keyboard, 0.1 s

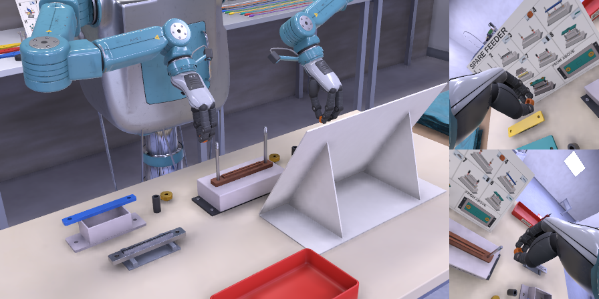R -65 525 1143, 0 100 0, 44 0 -90, 9, tips 15 32 124, 25 56 125, 7 55 125. L 227 555 1296, 0 100 0, -67 0 74, 9, tips 13 -30 124, 25 -54 126, 7 -55 126. Base. Camera 713, -1 44 90, 100 3 0

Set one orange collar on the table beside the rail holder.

R> a12 f13 s11 x9 L> x9
